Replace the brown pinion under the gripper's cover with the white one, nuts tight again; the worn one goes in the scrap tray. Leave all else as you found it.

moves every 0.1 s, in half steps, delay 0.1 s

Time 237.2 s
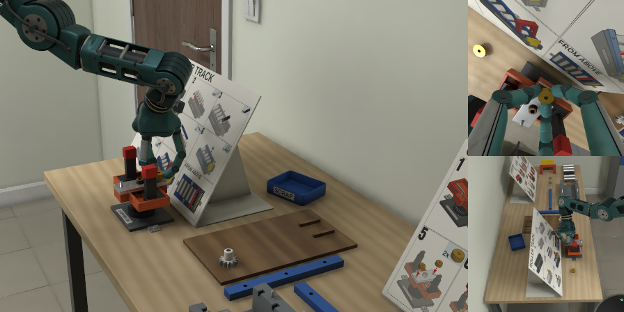C522 R465635563500600500556500417022t500481652i517510653m483510653e413557562

R500500500500548500500t500498500i502501500m499501500
R500500500498588500500t500498500m498501500
R498502500500610500500t500497499i503502499m497502499
R498500500500614500500
R498500500500616500500t500498500i502501500m498501500
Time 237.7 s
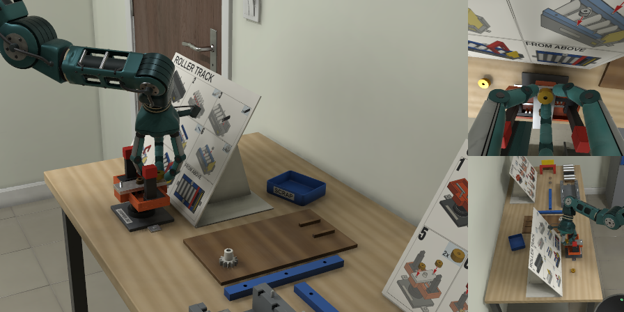C522 R465635563500600500498500400029t500477652i519511652m480511652e403566562

R498500502500608498500
R499500504500570498500i501501501
hold
R500500500500504500500
hold
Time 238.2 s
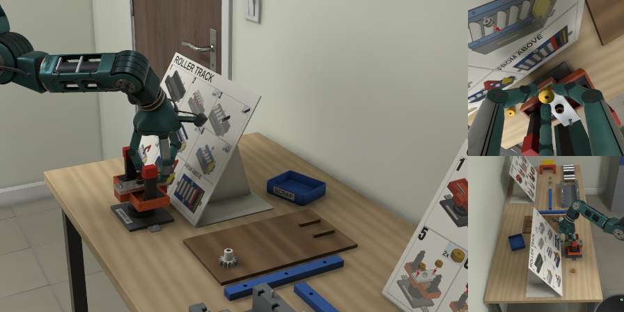C522 R465635563500600500440500420032t500476652i521512653m479512652e391575566

Rt500502500i497498500m502499500
R500500500t500504500i495497500m504498500
Rt500504500m504498500
Rt500504500i495497499m504498500
Rt500504500i499499499m504498500
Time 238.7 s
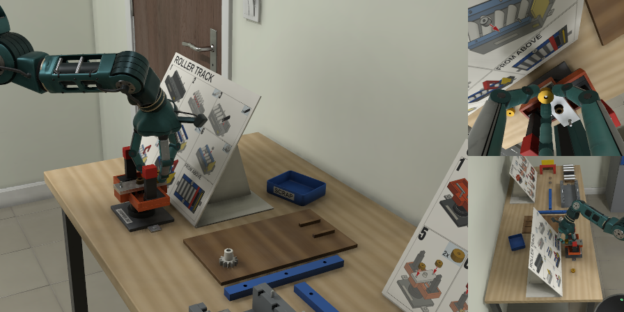C522 R465635563500600500440500420024t500480652i518510653m482510652e391575566

Rt500499500m504498500
Rt500502499i495497498m503498498
Rt500507497i489494495m509495495
R500500500500492500500t500510496i486492494m511494494
R500500500500454500500
R500500500500412500500i488493494
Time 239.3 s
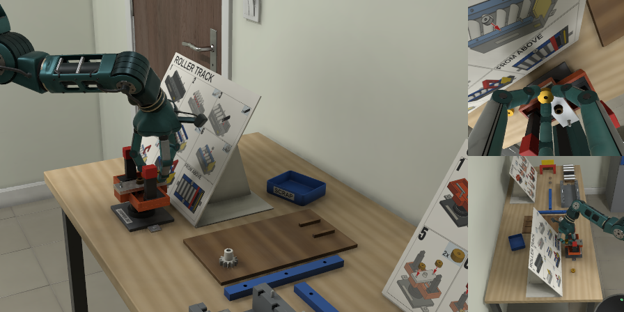C522 R465635563500600500444500417020t500481652i516509652m484509652e391575565

R500500500500390500500
R500500500500384500500t500510496i487492493m512493494
R500500500500382502500t500511495i485491492m514492492
R500500500502390502500t500512494i484490491m515491491
R498498500502430502500
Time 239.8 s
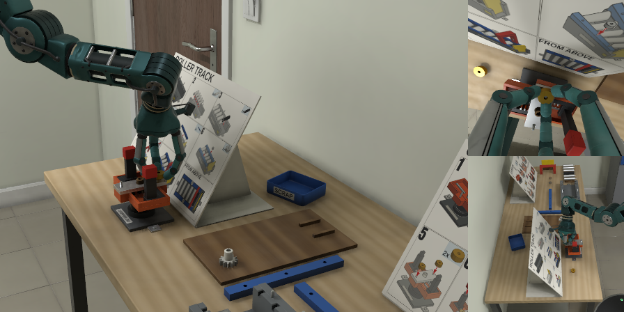C522 R465635563500600499538499407020t500482652i516509652m485509652e407563562

hold
R498500500500494500500t500510496i486492493m513493494
Rt500508497i489493494m510494495
hold
Rt500507497i491494495m509495496
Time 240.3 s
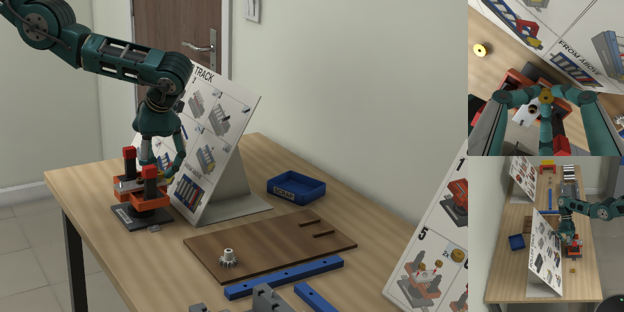C522 R465635563500600500557500418020t500482652i516509652m484509652e414557562

R500500500500502500500t500502499i496498499m503498499
R500500500500504500500t500499500i501500500m499500500
Rt500499500
R498500500500510500500t500498500i501501500m499501500
R500502500498546500500t500498500i502501500m498501500
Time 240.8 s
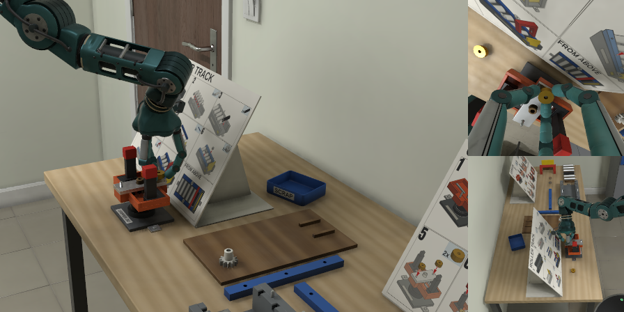C522 R465635563500600500555500417023t500480652i518510653m483510652e413557562

R500502498498588500500t500496500i503502500m497502500
R498500500500610500500t500498500
R498498500500616498500t500499500
R498500502500616498500t500499500m498501500
R498500502500608498500
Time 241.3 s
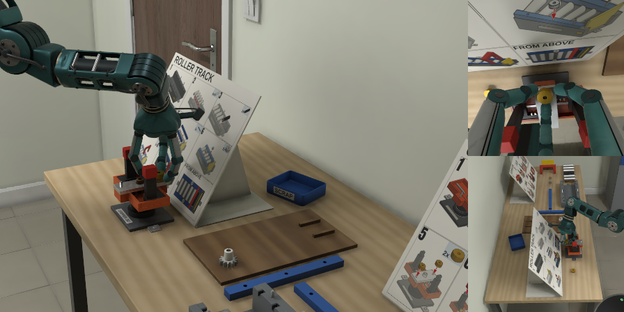C522 R465635562499600499487499401030t500477652i521512653m480511652e400569563

R500500502500568498500
R502500502500528498500
hold
hold
hold
